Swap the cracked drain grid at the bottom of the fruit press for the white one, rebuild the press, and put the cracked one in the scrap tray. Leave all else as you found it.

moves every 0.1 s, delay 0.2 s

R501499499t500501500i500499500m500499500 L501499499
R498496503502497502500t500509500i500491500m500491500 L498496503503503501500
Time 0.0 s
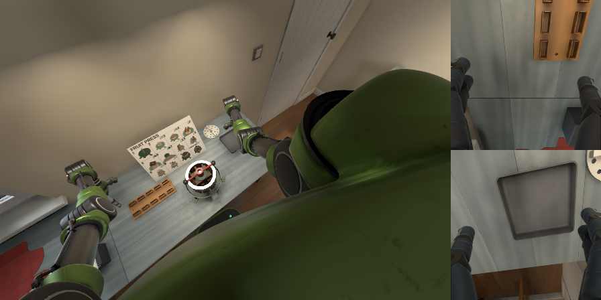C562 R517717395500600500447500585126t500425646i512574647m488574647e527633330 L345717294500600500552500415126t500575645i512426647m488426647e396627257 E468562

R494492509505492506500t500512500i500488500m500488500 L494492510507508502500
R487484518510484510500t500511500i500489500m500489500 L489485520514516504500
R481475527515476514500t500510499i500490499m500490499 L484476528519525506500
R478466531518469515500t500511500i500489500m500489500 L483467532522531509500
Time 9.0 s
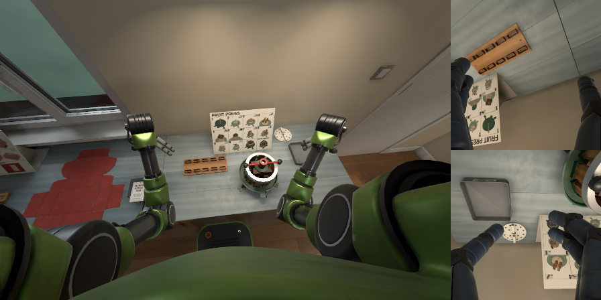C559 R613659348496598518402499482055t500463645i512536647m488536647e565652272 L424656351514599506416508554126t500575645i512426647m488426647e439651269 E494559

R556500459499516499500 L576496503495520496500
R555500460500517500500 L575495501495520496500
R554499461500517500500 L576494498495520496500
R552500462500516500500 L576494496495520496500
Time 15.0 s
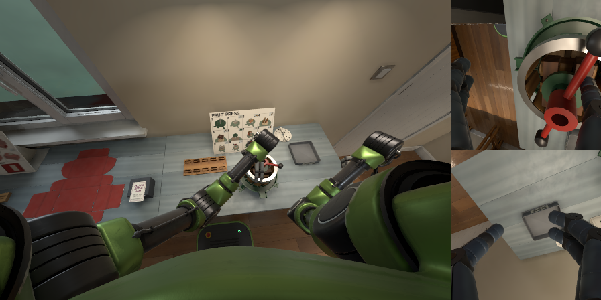C559 R648659323503598518402500518055t500463645i512536647m488536647e575651268 L539678322500593463503537593126t500578644i512426647m488426647e477644270 E494559

L547498465t500497501
L555498485
L557497506t500497501
L548498528t500498501
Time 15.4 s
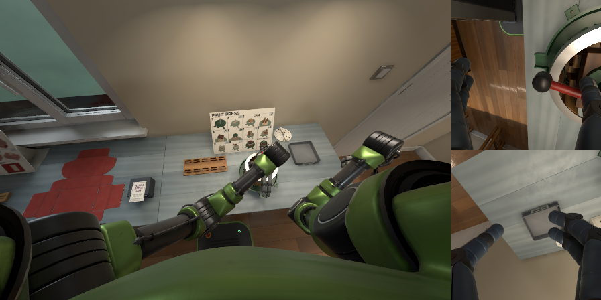C559 R648659323503598518402500518055t500463645i512536647m488536647e575651269 L550677310499593463503537593126t500576645i512426647m488426647e482642267 E494559

L535498544
L514498554
L493497556
L472497549t500502499
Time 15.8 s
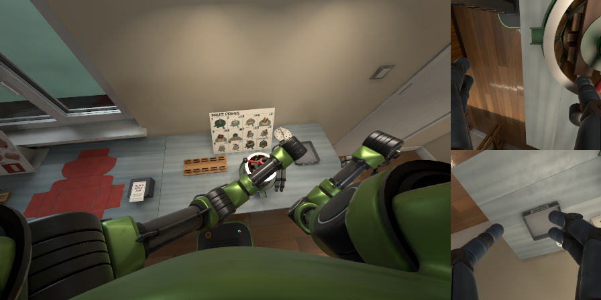C559 R648659323503598518402500518055t500463645i512536647m488536647e574651268 L563677321498592462503538592126t500573646i512426647m488426647e493632276 E494559

L456497537
L446497517t500503499
L442497496t500503499
L446497475
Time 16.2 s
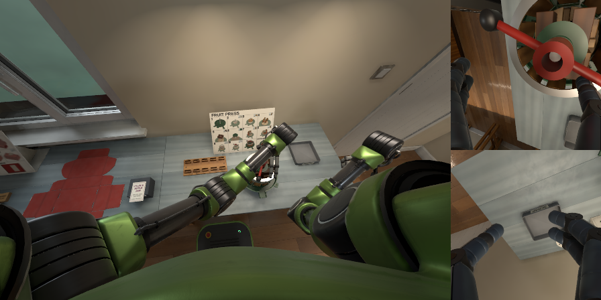C559 R647659323503598518402500518055t500463645i512536647m488536647e574651268 L553676334499593462503538592126t500574646i512426647m488426647e489631281 E494559

L456497459
L475498446
L495499440
L518499444
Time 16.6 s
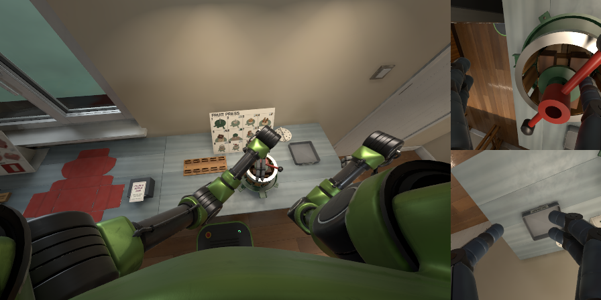C559 R648659323503598518402500518055t500463645i512536647m488536647e574651268 L539676325500593463503537593126t500577645i512426647m488426647e478642272 E494559

L536499454t500498501
L551499472t500497501
L558499492
L555498515t500497501
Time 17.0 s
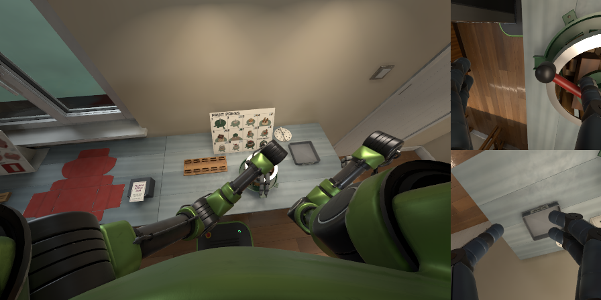C559 R648659323503598518402500518055t500463645i512536647m488536647e575651269 L547676310499593463503537593126t500577645i512426647m488426647e480644266 E494559

L546498534
L528497548
L509496556t500501500
L487497554
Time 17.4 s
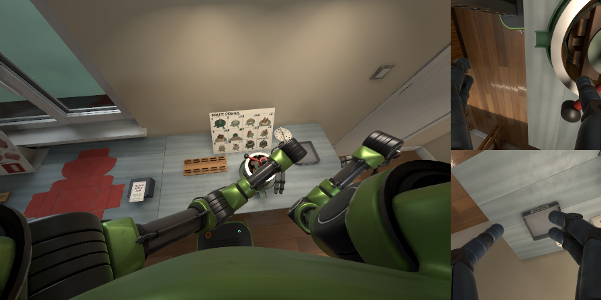C559 R648659323503598518402500518055t500463645i512536647m488536647e574651269 L562676317498592462503538592126t500573646i512426647m488426647e492633274 E494559

L468498548
L452499531t500502499
L442499513t500503499
L442499490
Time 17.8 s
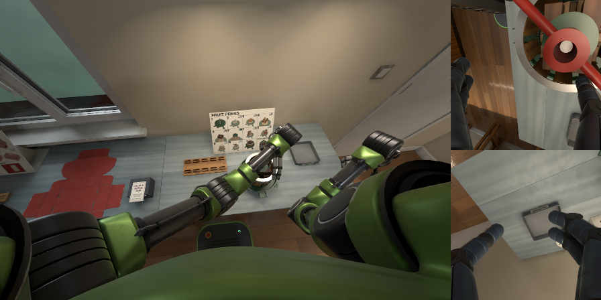C559 R647659323503598518402500518055t500463645i512536647m488536647e574651268 L556675333499592462503538592126t500574646i512426647m488426647e491630281 E494559

L448499471
L463499454
L480499443
L503499441t500499500
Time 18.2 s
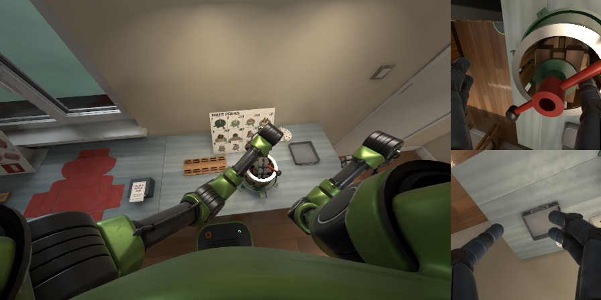C559 R648659323503598518402500518055t500463645i512536647m488536647e574651268 L540675328500593463503537593126t500577645i512426647m488426647e480640274 E494559

L522499447
L540498461t500497500
L551498477t500497501
L555497499
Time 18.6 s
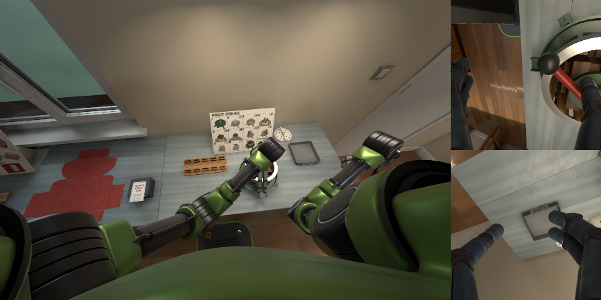C559 R648659323503598518402500518055t500463645i512536647m488536647e575651269 L544675312499593463503537593126t500577645i512426647m488426647e479644266 E494559

L553497519
L541497538
L526498551
L503499556
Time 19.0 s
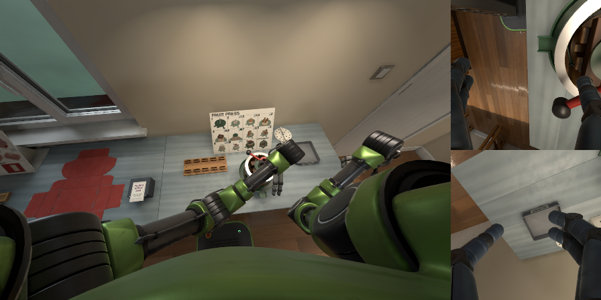C559 R648659323503598518402500518055t500463645i512536647m488536647e574651269 L560674315498592462503538592126t500574646i512426647m488426647e491635272 E494559

L483499554
L463499543t500502499
L450498529
L445498509t500503499
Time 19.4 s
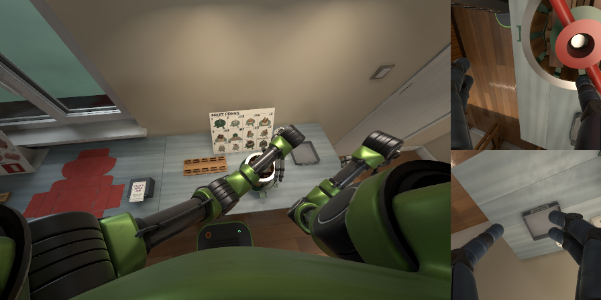C559 R647659323503598518402500518055t500463645i512536647m488536647e574651268 L559674331499592462503538592126t500573646i512426647m488426647e493629281 E494559

L448498493
L458498483
L470498480
L482498484
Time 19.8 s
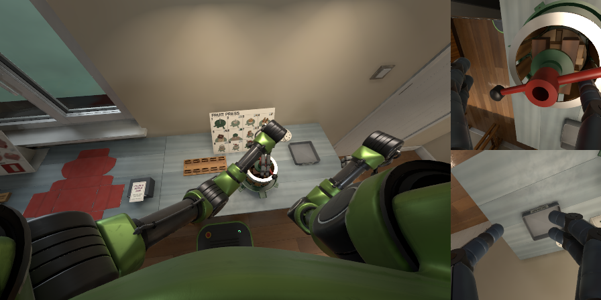C559 R648659323503598518402500518055t500463645i512536647m488536647e574651268 L544674332499593463503537593126t500576645i512426647m488426647e483637278 E494559

hold
Lt500499501
Lt500498501
hold
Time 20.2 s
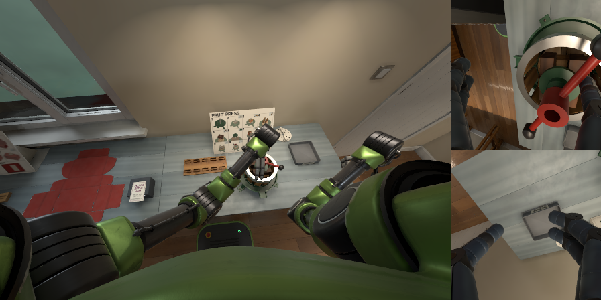C559 R648659323503598518402499518055t500463645i512536647m488536647e574651268 L539673329499593463503537593126t500577645i512426647m488426647e480640275 E494559

hold
Lt500498501
hold
hold
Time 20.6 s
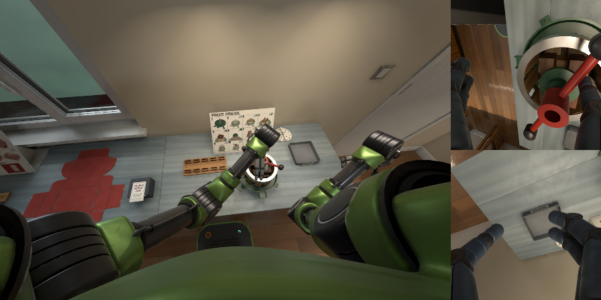C559 R648659323503598518402500518055t500463645i512536647m488536647e574651268 L539673329499593462503538593126t500576645i512426647m488426647e480640275 E494559

L499500498
Lt500498500
hold
hold
hold
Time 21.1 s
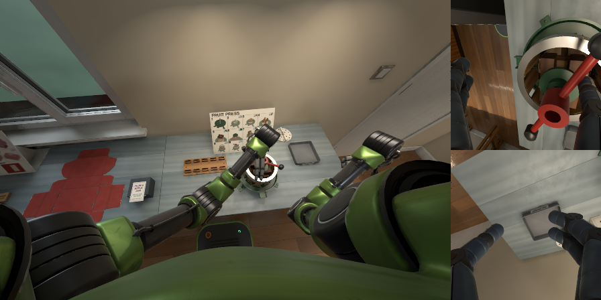C559 R648659323503598518402500518055t500463645i512536647m488536647e574651268 L539674329499593462503538593126t500575646i512426647m488426647e480640275 E494559

L499498499
L499489498
L499478498
L499467498t500499501
L500462499
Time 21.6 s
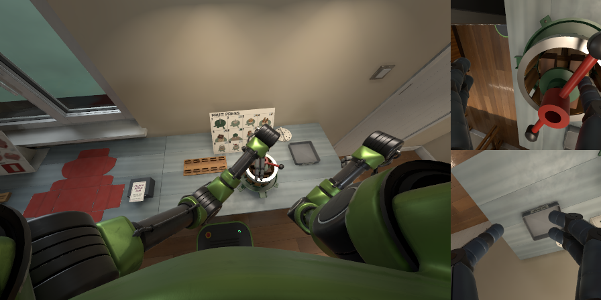C559 R648659323503598518402500518055t500463645i512536647m488536647e574651268 L539672329499593462503538593126t500575645i512426647m488426647e480640275 E494559

L504463503t500501500
L507469507
L510488511
L510509512
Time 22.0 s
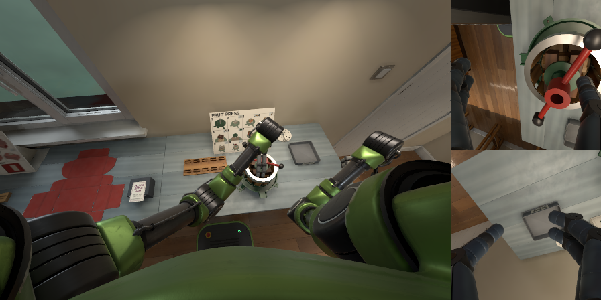C559 R648659323503598518402500518055t500463645i512536647m488536647e574651268 L540661329499593463503537593126t500574646i512426647m488426647e483637279 E494559

L508528508
L504537504
L502537500
L500532498
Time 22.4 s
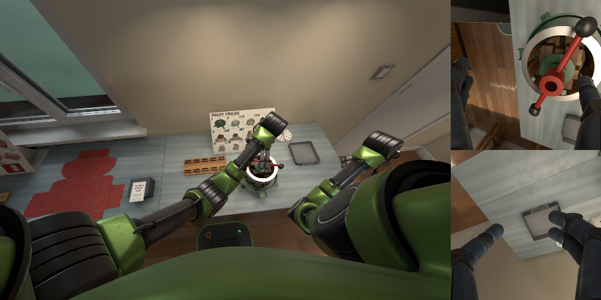C559 R648659323503598518402500518055t500463645i512536647m488536647e574651268 L543664333499592462503538592126t500575646i512426647m488426647e485635280 E494559

L499522498
hold
hold
hold
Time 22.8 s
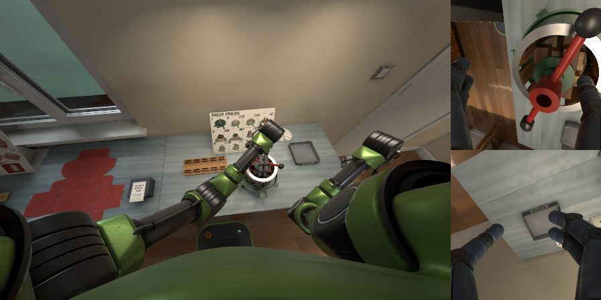C559 R648659323503598518402500518055t500463645i512536647m488536647e574651268 L543674333499592462503538592126t500575646i512426647m488426647e483637279 E494559

hold
hold
L492499493
L485498485
L480498470
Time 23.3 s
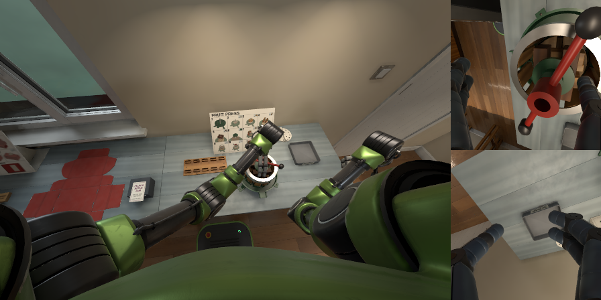C559 R648659323503598518402500518055t500463645i512536647m488536647e574651268 L543674333499593462503538593126t500575646i512426647m488426647e483637278 E494559

L481499457
L494499446
L510499442
L531499450t500497501
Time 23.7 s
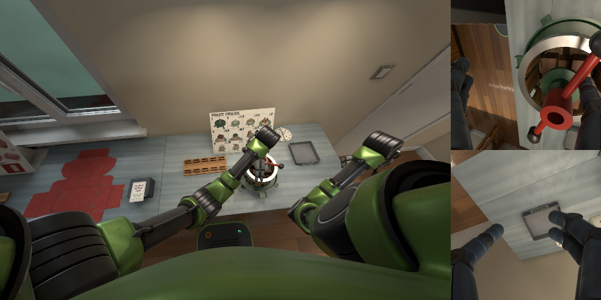C559 R648659323503598518402500518055t500463645i512536647m488536647e574651268 L538674324499593463503537593126t500578644i512426647m488426647e477643270 E494559

L547499463t500496502
L555499483
L554499500t500496502
L543498513
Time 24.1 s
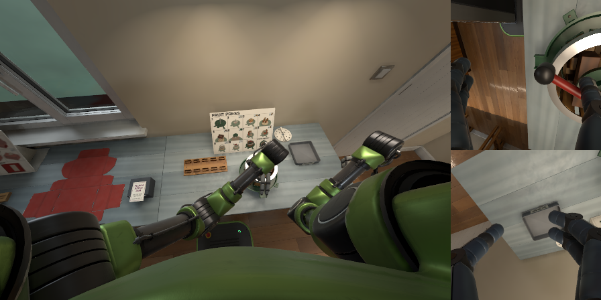C559 R648659323503598518402500518055t500463645i512536647m488536647e575651269 L548674310499593463503537593126t500576645i512426647m488426647e483642267 E494559

L530497517t500499500
L516497514
Lt500502499
Lt500503499
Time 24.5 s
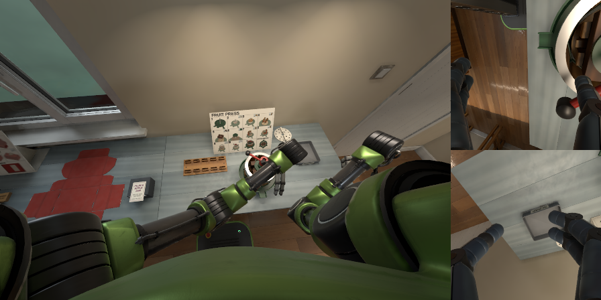C559 R648659323503598518402500518055t500463645i512536647m488536647e574651268 L561674313498592462503538592126t500572647i512426647m488426647e491635271 E494559

hold
L500499500t500504498
hold
L499498501501501500500t500499499i500504500m500504500
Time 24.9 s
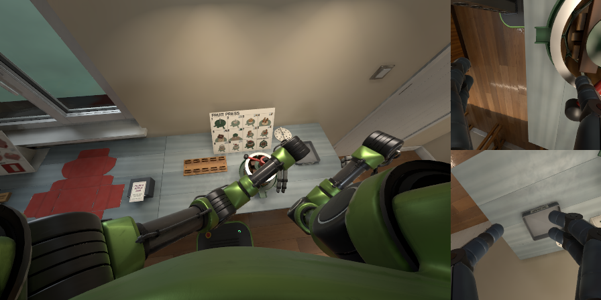C559 R648659323503598518402500518055t500463645i512536647m488536647e574651268 L562674314499593462503538592126t500573646i512426647m488426647e492635272 E494559

L496494506504503500500t500489499i500512500m500512500
L493488513507505500500t500489500i500512500m500512500
L488481521511508499500t500489500i500511500m500511500
L484476528514510499500t500489500i500511500m500511500
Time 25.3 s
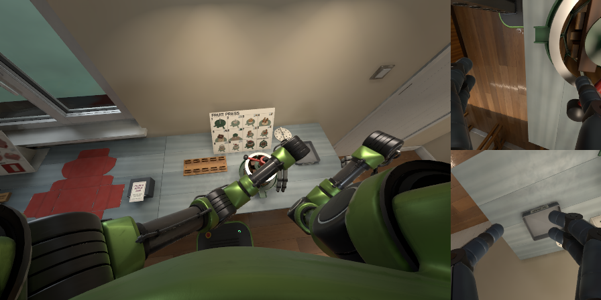C559 R648659323503598518402500518055t500463645i512536647m488536647e574651268 L562673316498593464504536593117t500568646i512434647m488434647e492635272 E494559

L482473532517512498500t500489500i500511500m500511500
L481475534518513497500t500489500i500511500m500511500
L480483534518513497500t500489500i500511500m500511500
L481493534517512497500t500489500i500511500m500511500
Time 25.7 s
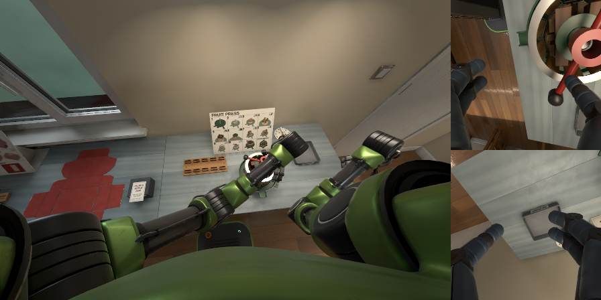C559 R648659323503598518402500518055t500463645i512536647m488536647e574651268 L558666325497598478515522596090t500554646i512447647m488447647e489636272 E494559

L483512529514510497500t500489500i500511500m500511500
L487528523511508497500t500494500i500505500m500505500
L491536514507505498500t500498500
L495534507t500494499i500505499m500505499
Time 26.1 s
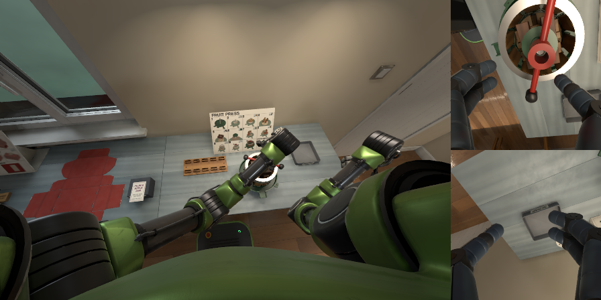C559 R648659323503598518402500518055t500463645i512536647m488536647e574651268 L552665336499600495528505596065t500542646i512459647m488459647e484640271 E494559

L497524502t500485497i500512498m500512498
L498513500501501499500t500496500i500503500m500503500
Lt500503501i500498501m500498501
Lt500508501i500495501m500495501
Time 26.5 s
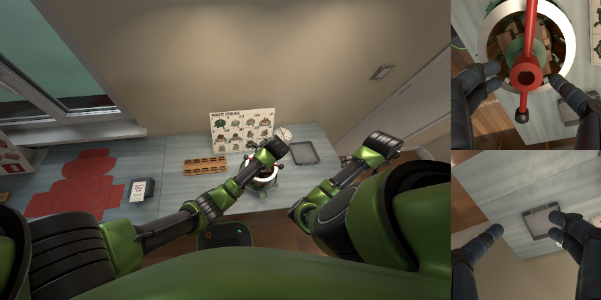C559 R648659323503598518402500518055t500463645i512536647m488536647e574651268 L551675339500600500531500595048t500532644i512467646m488467646e481642269 E494559

hold
L499499499
hold
hold
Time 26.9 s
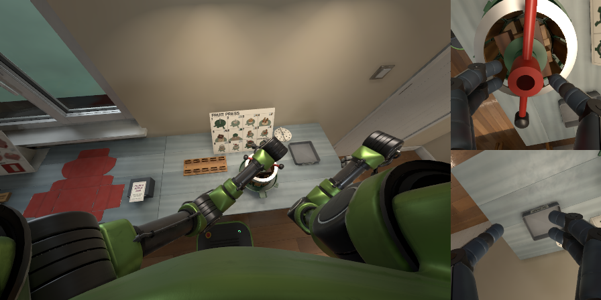C559 R648659323503598518402500518055t500463645i512536647m488536647e574651268 L551676339500600500532500595059t500539645i512463647m488463647e480643269 E494559

hold
L499499500
hold
hold
L499499499
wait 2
L499500498501498500500t500495500i500505500m500505500
L498500497501497501500
L498501497t500495500i500505500m500505500
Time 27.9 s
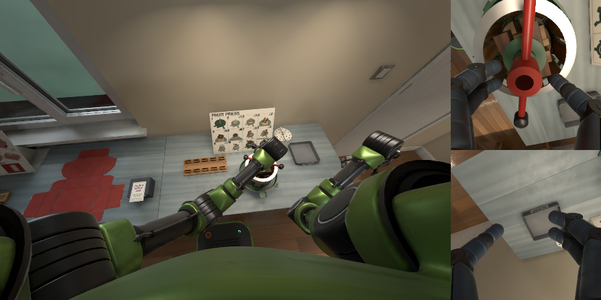C559 R648659323503598518402500518055t500463645i512536647m488536647e574651268 L551676339500600500531500595059t500539645i512463647m488463647e480642269 E494559

Lt500495500i500505500m500505500
Lt500495500i500505500m500505500
Lt500495500i500505500m500505500
Lt500495500i500505500m500505500
